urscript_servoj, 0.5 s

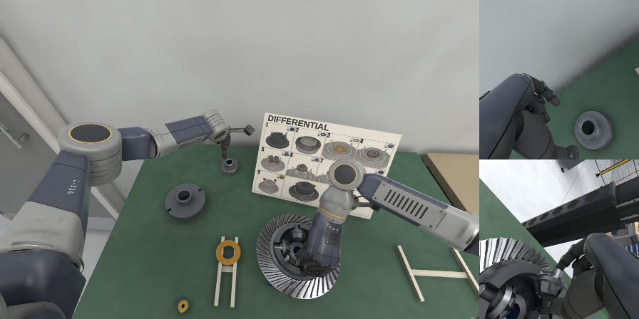R joints 54 69 -100 100 107 -96 -137, 302 -153 142, 0 34 -94, -100 0 0, 22, tips 15 20 124, 16 71 125, 7 45 63, -11 43 56, -22 42 51. L joints 10 80 -108 45 65 -43 53, 705 88 112, 0 0 -100, -100 0 0, 42, tips 15 -8 124, 15 -85 125, 6 -44 74, -10 -40 66, -22 -39 59. Torso joints 701. Base. Camera 114 3 710, 67 4 -74, 5 -100 0
servoj([0.9371, 1.2015, -1.7521, 1.7435, 1.8655, -1.6759, -2.3989]) # right
rq_move(196) # right
set_thumb([0.015, 0.020, 0.124]) # right
set_index([0.016, 0.071, 0.125]) # right
set_middle([0.007, 0.045, 0.063]) # right
set_ring([-0.011, 0.043, 0.056]) # right
set_little([-0.022, 0.042, 0.051]) # right
servoj([0.1816, 1.3941, -1.8857, 0.7847, 1.1268, -0.7432, 0.9326]) # left
rq_move(144) # left
set_thumb([0.015, -0.008, 0.124]) # left
set_index([0.015, -0.085, 0.125]) # left
set_middle([0.006, -0.044, 0.074]) # left
set_ring([-0.010, -0.040, 0.066]) # left
set_little([-0.022, -0.039, 0.059]) # left
set_torso([0.701])
set_base([0.000, 0.000, 0.0000])

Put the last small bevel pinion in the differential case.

servoj([0.9271, 1.2009, -1.7464, 1.7419, 1.8667, -1.6744, -2.3902]) # right
rq_move(236) # right
set_thumb([0.016, 0.047, 0.116]) # right
set_index([0.019, 0.046, 0.117]) # right
set_middle([0.007, 0.044, 0.063]) # right
servoj([0.1892, 1.3930, -1.8868, 0.7913, 1.1234, -0.7415, 0.9342]) # left
set_ring([-0.010, -0.040, 0.065]) # left
set_little([-0.021, -0.040, 0.060]) # left
set_base([0.000, 0.000, -0.0001])
